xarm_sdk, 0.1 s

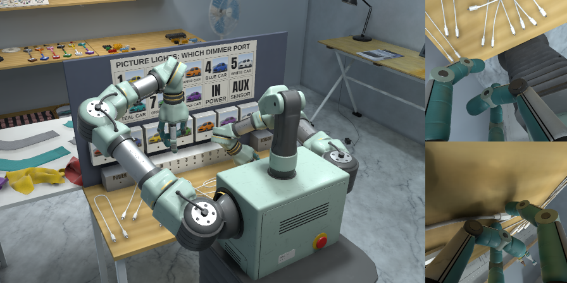R 531 -335 7, -26 -62 -74, -28 -69 67, 32, tips 0 28 102, 19 11 147, -19 11 146. L 445 79 287, 0 0 -100, 0 -100 0, 38, tips 0 -28 102, 23 -13 147, -23 -13 146. Base. Camera -626 583 924, 76 -45 -47, -51 -86 0
right.set_servo_cartesian([531.3, -335.4, 7.0, 138.0, 0.1, -22.6])
right.set_gripper_position(194)
right.move_thumb(0.0, 27.9, 102.1)
right.move_index(19.4, 11.4, 146.6)
right.move_middle(-19.4, 10.9, 146.4)
left.set_servo_cartesian([444.7, 78.7, 286.8, -180.0, 0.1, 0.0])
left.set_gripper_position(227)
left.move_thumb(0.0, -28.2, 102.1)
left.move_index(22.8, -13.2, 146.9)
left.move_middle(-23.0, -13.2, 146.3)
base.move(0.0, 0.0, 0.0)

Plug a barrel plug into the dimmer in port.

right.set_servo_cartesian([531.3, -335.6, 7.2, 138.1, 0.1, -22.6])
right.set_gripper_position(155)
right.move_thumb(0.0, 28.0, 102.0)
right.move_index(11.4, 6.4, 146.6)
right.move_middle(-11.4, 6.9, 146.4)
left.move_thumb(0.0, -28.2, 101.9)
left.move_index(23.4, -13.3, 147.0)
left.move_middle(-23.2, -13.2, 146.2)
